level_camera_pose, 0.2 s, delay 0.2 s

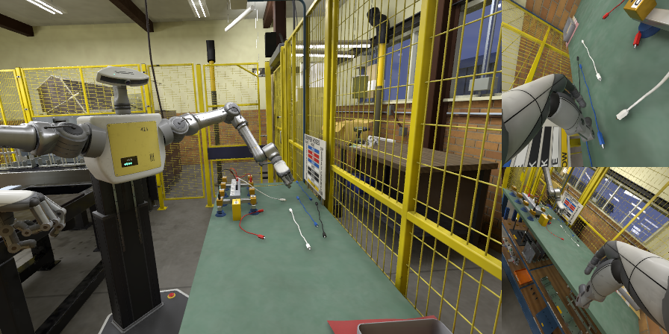R -430 241 469, 25 96 16, 81 -30 50, 12, tips 16 31 122, 18 71 124, 7 47 80, -11 43 72. L 191 429 1354, 40 91 6, -19 1 98, 12, tips 16 -31 122, 18 -71 123, 7 -47 80, -11 -43 71. Base. Camera 1369, -1 22 98, 100 4 0
R392560367525596516581470550012t500500500i500500500m500500500r500500500 L548607589540591506481501598012t500500500i500500500m500500500r500500500 B500500500

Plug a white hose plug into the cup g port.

R393560367525596515581471550012r500501499 L540610591538592505489500599012t500501500i500501500
